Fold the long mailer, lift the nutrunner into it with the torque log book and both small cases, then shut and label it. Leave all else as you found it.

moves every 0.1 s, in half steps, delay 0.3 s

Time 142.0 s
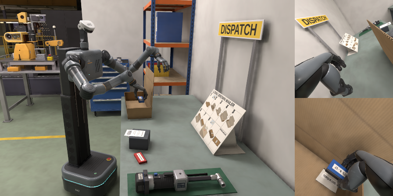C519 R484640655501600500599499514040t516521623i526577625m506578625r485578621e397605586 L532595724513598483443522579057t516490624i527416625m506417625r484416621e447609766

R498562501
R497548499
R500536500e495508504
R500518500e501502502
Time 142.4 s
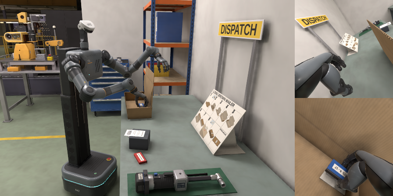C519 R486657657501600500599499514040t517521623i526577625m506577625r485578621e396610590 L533595724513598483443522579057t516490624i527416625m506417625r484416621e447609766

hold
hold
hold
R500500500t501508499i500497500m500497499r500499500 Lt500503500i500497500m500496500r500497500
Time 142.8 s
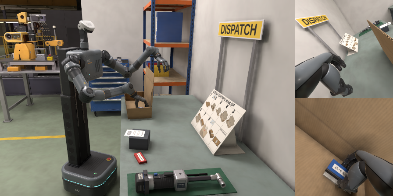C519 R486663657501600500599499514040t517521623i526577625m506577625r485578621e394613591 L533595724513598483443522579057t516490624i527416625m506417625r484416621e447609766

Rt500501500i500499500m500499500r500499500
Rt500499500i500501500m500501500r500501500 Lm500497500
Rt500499500i500502500m500502500r500502500
Rt500498500i500503500m500503500r500503500
Rt500498500i500503500m500503500r500504500
Rt500492500i501505500m500505500r499506500
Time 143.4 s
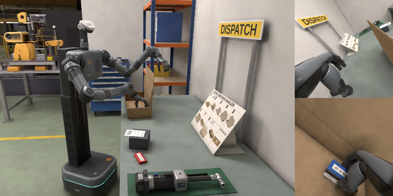C519 R486663657502600500599498514043t517519624i526579625m506579625r485578621e394613591 L532595724513598483443522579063t516493624i527414625m506413625r484413621e447609766

Ri500503500m500503500r500503500
hold
hold
hold
hold
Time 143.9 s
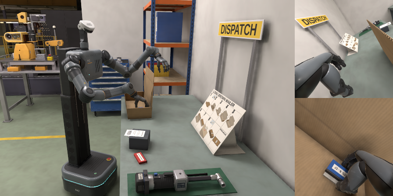C519 R486663657502600500599498514055t517513624i527584625m506584625r484584621e394613591 L532595724513598483443522579063t516493624i527414625m506413625r484413621e447609766

R497488499
R496464499
R492440501
R489422499
R485414494e508470479 L500498500
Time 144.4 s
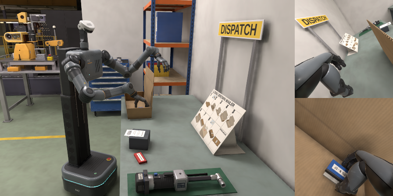C519 R485662657502600500599498514057t517511624i527584625m506584625r484584621e394613591 L532595724513598483443522579063t516493624i527414625m506413625r484413621e447609766

R484416491500500500500e507468477 L501496497
R482432483499500498500 L506474481499500498500
R480452471501498497500 L517438456497498497500
R480468460501498496500 L525414441494496496500
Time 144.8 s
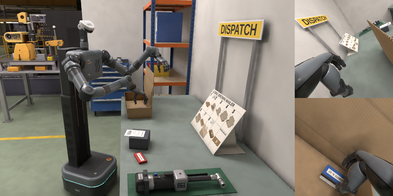C519 R483646656502600500599498514057t517511624i527584625m506584625r484584621e395608587 L532595724513598483443522579063t516493624i527414625m506413625r484413621e447608766

R480482454500498494500 L527408436494496496500
R482488451502498493500 L525408437494498496500
R480488452502496493500 L524410439494498494500
R480488452500496494500 L525412441494496494500
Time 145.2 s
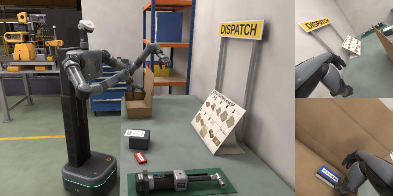C519 R479635650505600501599495515057t517511624i527584625m506584625r484584621e391604581 L536583716515597481442524578063t516493624i527414625m506413625r484413621e454602762

R480488452501498496500 L526412439494496494500
R480488452503498495500 L528410438494496494500
R482488451502496493500 L527410436494496494500
R482488451502496493500e449470473 L528410438494496494500
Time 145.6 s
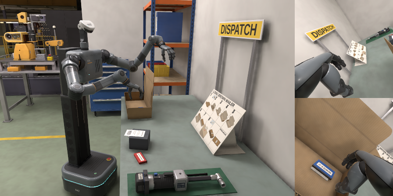C519 R475632639510599501598490517057t517511624i527584625m506584625r484584621e381601573 L542563702519596477441530575063t516493624i527414625m506413625r484413621e464589753

R480488452502498493500e447466473 L526410439494498494500
R484490463 L520432453494498496500
R492494484499500498500 L510468478497498497500
R499498498
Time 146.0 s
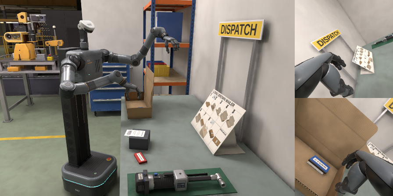C519 R471629629515599503597485520057t517511624i527584625m506584625r484584621e369596567 L548543688523594474440535572063t516493624i527414625m506413625r484413621e470572742

hold
hold
hold
hold
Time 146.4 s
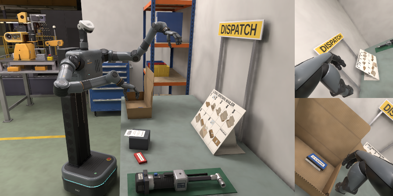C519 R469628624518598504596482520057t517511624i527584625m506584625r484584621e364593565 L551534681525593472440538571063t516493624i527414625m506413625r484413621e471564736

R499500498 L496498495
L499500496
R500500500
hold
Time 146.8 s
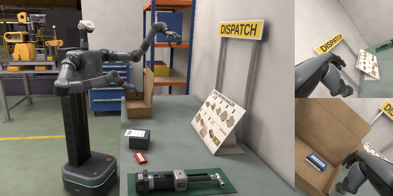C519 R469628624517598503596482520057t517511624i527584625m506584625r484584621e364593565 L551534682525593472440538571063t516493624i527414625m506413625r484413621e471564736

hold
hold
B500500496
B501500489
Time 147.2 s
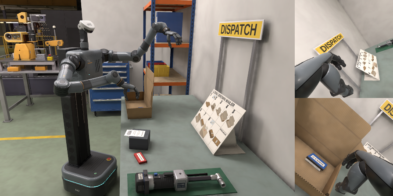C519 R469628624517598503596482520057t517511624i527584625m506584625r484584621e364593565 L551534681525593471440538571063t516493624i527414625m506413625r484413621e471564736

B501500479
L499500496 B502500469
R499502496 B502500461
L498498494 B503500454
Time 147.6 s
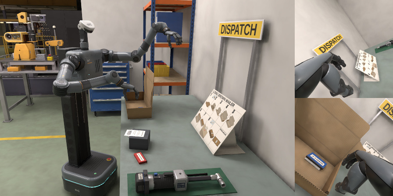C519 R468628622517598503597482518057t517511624i527584625m506584625r484584621e362593565 L551534678524592471442538572063t516493624i527414625m506413625r484413621e472564735

R497500497 L499500496 B503500448
L499500498 B504500441
B504500436
B504500430
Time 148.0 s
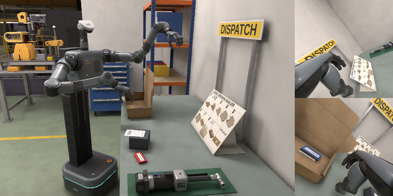C519 R459628608518598501598482506057t517511624i527584625m506584625r484584621e349593565 L549534653521593468451538579063t516493624i527414625m506413625r484413621e477564721

R499500498 L497498497 B504500426
B505500422
B505500421
B505500419
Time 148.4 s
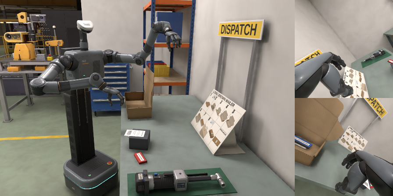C519 R442628588517598497597482486057t517511624i527584625m506584625r484584621e326593568 L539534614514593465468538587063t516493624i527414625m506413625r484413621e482564697

B505500418
B505500418
B505500421
B505500423
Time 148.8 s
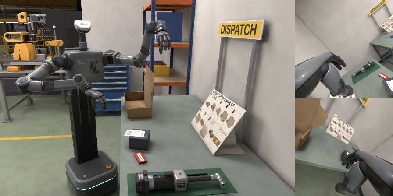C519 R416628570516598493591482463057t517511624i527584625m506584625r484584621e299593578 L517534571505593462490538592063t516493624i527414625m506413625r484413621e481564666

B505500427
B504500431
B504500437
B504500443
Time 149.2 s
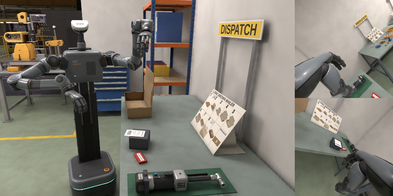C519 R388628558514598490580482442057t517511624i527584625m506584625r484584621e276593595 L485534536496593462512538592063t516493624i527414625m506413625r484413621e474564636

B503500450
L503500501 B503500457
L503500503 B503500465
R503500501 L505500503 B502500474
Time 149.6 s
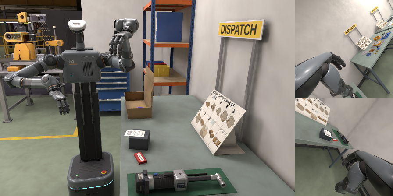C519 R363628554512598487567482428057t517511624i527584625m506584625r484584621e260593612 L455534514489593464529538588063t516493624i527414625m506413625r484413621e462564613

B501500482
R504498501 L505500503 B500500491
B502500499
B506500505
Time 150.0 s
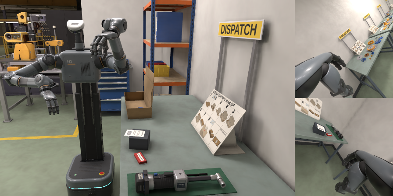C519 R351628554511598486560482422057t517511624i527584625m506584625r484584621e253593623 L438534505485593465538538585063t516493624i527414625m506413625r484413621e454564602

B511500510
B518500514
B524500518
B529501521
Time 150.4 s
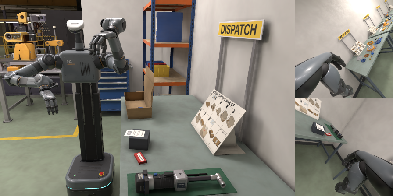C519 R351628553511598486560482422057t517511624i527584625m506584625r484584621e252593623 L438534504485592465538538584063t516493624i527414625m506413625r484413621e453564599

R501502497 L503502497 B535501526
B540501529
B545501531
L501502497 B549501536
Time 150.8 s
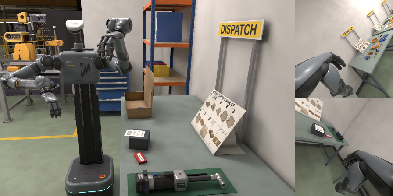C519 R360628541512598486564482426057t517511624i527584625m506584625r484584621e257593607 L451534497488593464532538587063t516493624i527414625m506413625r484413621e459564595

B553502540
B557502544
R504500501 B560503545
B562503546
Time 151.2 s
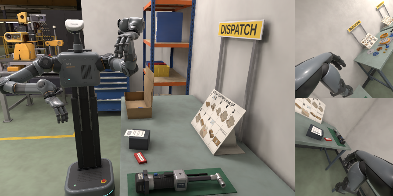C519 R378628521513598488572482433057t517511624i527584625m506584625r484584621e267593577 L472534487491593463523538590063t516493624i527414625m506413625r484413621e469564585

B564503547
L503500501 B566503547
B567503550
B567503550
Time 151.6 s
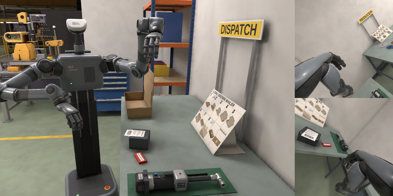C519 R405628498514598490581482444057t517511624i527584625m506584625r484584621e287593538 L503534478497593462510538592063t516493624i527414625m506413625r484413621e486564575

R503500501500498500500 B567503550
B566503549
R501498502500500500500 B565503548
B563503547
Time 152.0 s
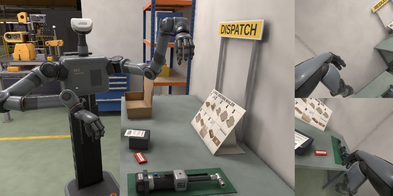C519 R437628477516598492588482457057t517511624i527584625m506584625r484584621e314593499 L538534472502593462496538592063t516493624i527414625m506413625r484413621e505564565

B561503545
B558503542
B554502539
B550502536
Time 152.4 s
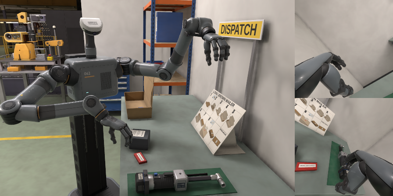C519 R472628461517598495594482471057t517511624i527584625m506584625r484584621e347593465 L572534472508593463482538591063t516493624i527414625m506413625r484413621e526564560

R496498501 B546502534
B542502531
B537502526
L498498501 B531501521
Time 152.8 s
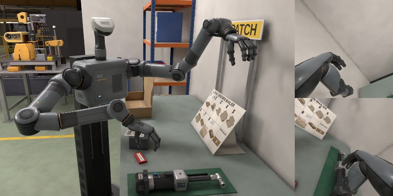C519 R502628453517598497597482483057t517511624i527584625m506584625r484584621e378593440 L599534476512593464471538588063t516493624i527414625m506413625r484413621e543564557

B525501517
R494498500 L491496499 B520501513
L492496501 B514501510
B508501505
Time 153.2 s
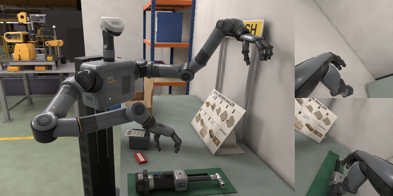C519 R522628449517598499598483491057t517511624i527584625m506584625r484584621e401593426 L618535480515593465464538585063t516493624i527414625m506413625r484413621e556564557

hold
hold
hold
hold
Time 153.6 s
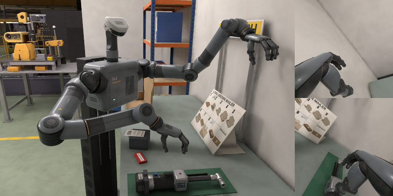C519 R528628448517598499598483493057t517511624i527584625m506584625r484584621e410593421 L623535481516593466462538584063t516493624i527414625m506413625r484413621e561564556

hold
hold
hold
hold
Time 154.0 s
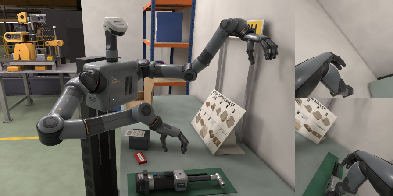C519 R527628448518598499598482493057t517511624i527584625m506584625r484584621e410593421 L622534481516593466462538584063t516493624i527414625m506413625r484413621e561564556

hold
hold
L463524477495498491500
L424548454492498484500
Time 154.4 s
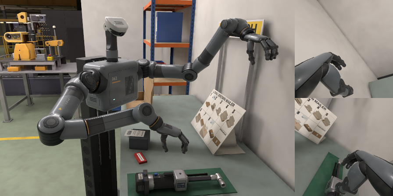C519 R528628448518598499598482493057t517511624i527584625m506584625r484584621e410593421 L622534481516593466462538584063t516493624i527414625m506413625r484413621e561564556

L406560447492498482500
L405560449494500481500
L406568458499508479500
L409574467503514476500
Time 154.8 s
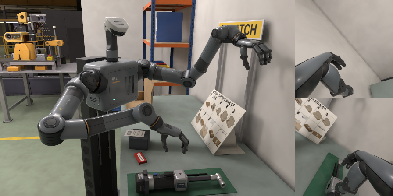C519 R528628449518598499598482493057t517511624i527584625m506584625r484584621e410593421 L612541475524589463464544582063t516493624i527414625m506413625r484413621e560575557

L414578476509520476500
L417580485514526479500
L418584494518528479500
L418586500522532478500
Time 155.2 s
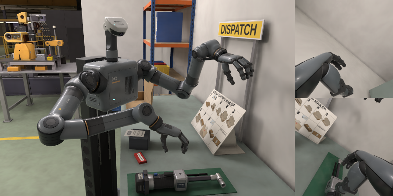C519 R528628448518598499598482493057t517511624i527584625m506584625r484584621e410593421 L592556466537584460478550584063t516493624i527414625m506413625r484413621e555594560

L420586508525536481500
L423588515528536484500
L425586521529538486500
L425584523530538488500
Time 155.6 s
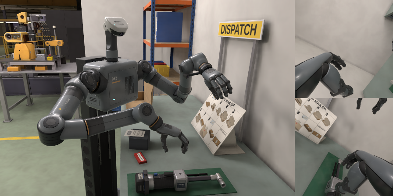C519 R528628448518598499598482493057t517511624i527584625m506584625r484584621e410593421 L574574465543582463506538592063t516493624i527414625m506413625r484413621e550604568

L422582524533538491500
L422582526534538493500
L420578527531536498500
L418574527528534501500e491510505
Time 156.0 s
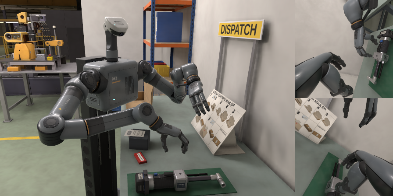C519 R528628448518598499598482493057t517511624i527584625m506584625r484584621e410593421 L557593470543585469536515592063t516493624i527414625m506413625r484413621e548608577

L416572528527534504500
L416570526528532508500
L413568523525530511500
L410564520521528514500
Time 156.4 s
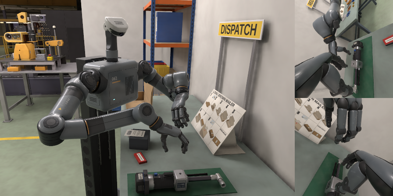C519 R528628448518598499598482493057t517511624i527584625m506584625r484584621e410593421 L539611476538590478560495580063t516493624i527414625m506413625r484413621e547609580

L407562518520526516500
L404560517518524517500
L403556513515520520500
L400552510513518525500e466536486
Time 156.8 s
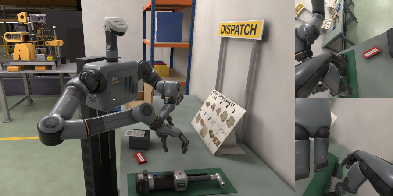C519 R528628448518598499598482493057t517511624i527584625m506584625r484584621e410593421 L519626482526596487577487562063t516493624i527414625m506413625r484413621e545612579

L399550508511518526500e462536487
L406548508510516524500e465530489
L443530506505508515500
L482510502
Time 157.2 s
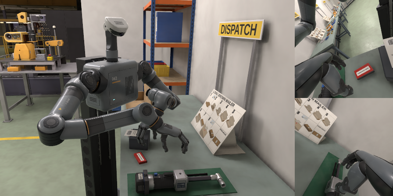C519 R528628448518598499598482493057t517511624i527584625m506584625r484584621e410593421 L496639485509600496587495548063t516493624i527414625m506413625r484413621e539618576

hold
L503498501500500500500
L501506504t500499500i500501500m500502500r500502500
L505544515500506500500t500498500m500501500
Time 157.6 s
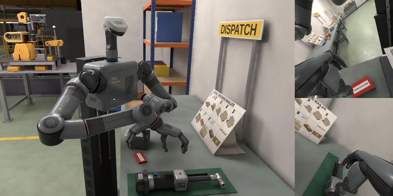C519 R528628448518598499598482493057t517511624i527584625m506584625r484584621e410593421 L485644486500600499590501543063t516493624i527414625m506413625r484413621e534622574

L509580527500510500500t501493500i500503500m500502500
L508584525500508500500t500501500i500499500m500501500
L504572513500504500500t500495500i500503500m500503500
L503554503t500502500i500501500m500501500
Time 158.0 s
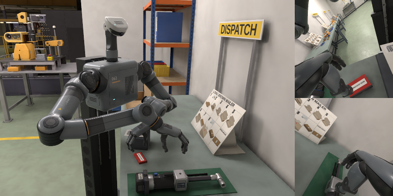C519 R528628448518598499598482493057t517511624i527584625m506584625r484584621e410593421 L486651488500600499591501540061t516492624i527414625m506414625r484415621e534622577

L500536500i500501500
L498516501
hold
hold
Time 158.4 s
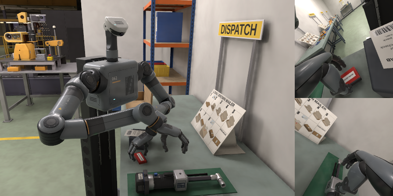C519 R528628448518598499598482493057t517511624i527584625m506584625r484584621e410593421 L487665491500600499593501538056t517489624i527416625m506416625r484415621e532623582

hold
L502500499
L503500501
hold
hold
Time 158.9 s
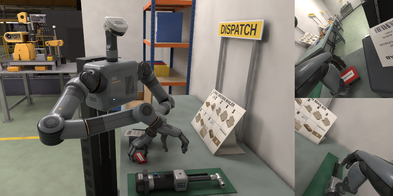C519 R528628448518598499598482493057t517511624i527584625m506584625r484584621e410593421 L487666491500600499593501538058t517491624i527416625m506416625r484415621e531624583

hold
Lt500497500i500504500m500505500r500505500
hold
Li500504500m500505500r500505500
Lt500497500i500505500m500505500r500505500
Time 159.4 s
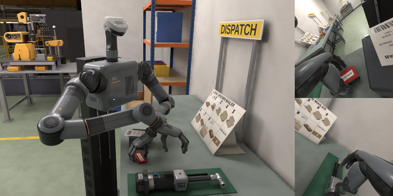C519 R528628448518598499598482493057t517511624i527584625m506584625r484584621e410593421 L487666491500600499592501538058t517491624i527416625m506416625r484415621e532624583

Lt500497500i500505500m500505500r500505500
Lt500496500i499506500m500505500r500505500
Lt500496500i499506500m500505500r500505500
Lt500496500i499506500m500505500r500505500
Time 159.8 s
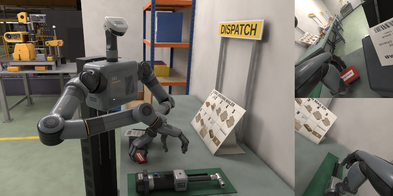C519 R528628448518598499598482493057t517511624i527584625m506584625r484584621e410593421 L487666491500600499592501538050t517488624i526421625m506422625r485421621e532624583

Lt500499500i500502500m500501500r501506500
Lt500492499i500504499m500501499r500505500
Lt501485498i500506498m500502499r500501500
Lt501482497i499508498m500503499r500502499
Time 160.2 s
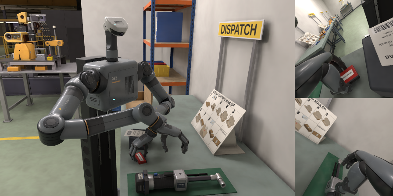C519 R528628448518598499598482493057t517511624i527584625m506584625r484584621e410593421 L487666491500600499593501538042t517486624i526427625m506427625r485427621e532624583

hold
Lt501482497i499511498m500506499
Lr500502500
hold
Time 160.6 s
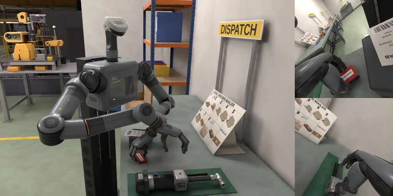C519 R528628448518598499598482493057t517511624i527584625m506584625r484584621e410593421 L487666491500600499593501538040t517484624i526428625m506427624r485428621e532624583

hold
Rt500495500i500505500m500505500r500505500 L500484500
Rt500489500i501510500m500510500r499510500 L500464500
Rt500485500i501513500m500515500r499513500 L500450500
R500500500500498500500i501510500r499510500 L501444497e507496489
R497500497498488501500 L502452499
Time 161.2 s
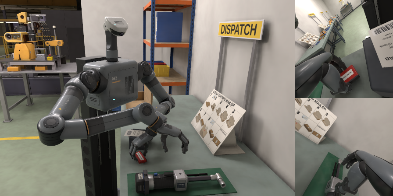C519 R528628448518598499598482493062t517508624i527586625m506586625r484587621e410593421 L487664491500600499592501538040t517484624i526428625m506428625r485428621e532623583

R496502493499474503500i500502500 L498464501
R492502490497456505500r500501500 L498480501
R489504487496444506500 L500492500
R490504482495442504500
